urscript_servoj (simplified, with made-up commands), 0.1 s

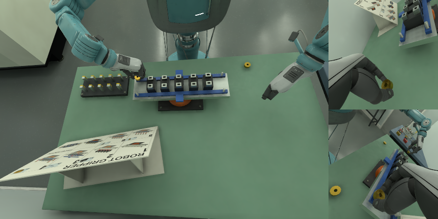R joints 78 55 -64 98 107 -75 -53, 485 -220 121, 0 -1 -100, 0 100 -1, 10, tips 15 29 124, 15 64 125, 7 45 62. L joints 77 57 -66 90 89 -60 -20, 575 275 104, 0 0 -100, -67 74 0, 9, tips 15 -31 124, 15 -66 125, 6 -44 68. Torso joints 248. Base. Camera 850 -27 678, -36 -13 -92, -2 99 -13
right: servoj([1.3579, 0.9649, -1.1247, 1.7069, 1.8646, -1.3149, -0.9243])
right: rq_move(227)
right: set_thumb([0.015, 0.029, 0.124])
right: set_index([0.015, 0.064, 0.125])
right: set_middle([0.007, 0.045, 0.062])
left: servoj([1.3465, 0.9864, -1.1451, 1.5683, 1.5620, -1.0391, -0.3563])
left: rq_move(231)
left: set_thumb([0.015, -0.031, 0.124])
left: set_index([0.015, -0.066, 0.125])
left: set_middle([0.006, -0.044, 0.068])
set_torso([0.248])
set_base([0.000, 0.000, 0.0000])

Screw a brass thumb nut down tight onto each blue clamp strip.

right: rq_move(255)
right: set_thumb([0.015, 0.039, 0.122])
right: set_index([0.017, 0.054, 0.122])
left: servoj([1.4289, 0.9223, -1.1967, 1.6739, 1.4574, -1.0581, -0.1018])
left: rq_move(255)
left: set_thumb([0.016, -0.039, 0.122])
left: set_index([0.017, -0.058, 0.123])
left: set_middle([0.006, -0.044, 0.065])
